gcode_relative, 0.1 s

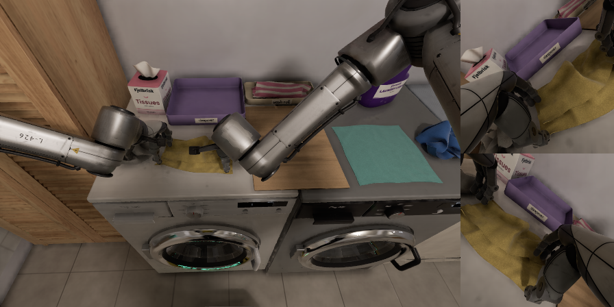R 561 18 37, 1 1 -100, 100 7 1, 58, tips 13 14 134, 25 87 135, 6 89 135, -11 88 132. L 591 208 34, 2 -1 -100, -99 12 -2, 55, tips 13 -17 134, 25 -88 135, 6 -89 135, -12 -88 131. Base. Head 0 49. Camera 134 2 552, 66 0 -75, 0 -100 0

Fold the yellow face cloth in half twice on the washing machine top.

T1 G91 G1 X-0.7 Y0.4 Z0.3 A0.1 B0.0 C-0.4 S50.3
T1 M100 (thumb) 0.4 1.7 0.0
T1 M100 (index) 0.0 -2.9 0.0
T1 M100 (middle) 0.0 -1.6 0.0
T1 M100 (ring) 0.0 -3.2 0.0
T2 G91 G1 X0.5 Y0.9 Z-0.2 A0.0 B0.0 C0.0 S46.0
T2 M100 (thumb) 1.4 -3.5 0.0
T2 M100 (index) 0.0 3.2 0.0
T2 M100 (middle) 0.0 4.1 0.0
T2 M100 (ring) 0.0 3.7 0.0
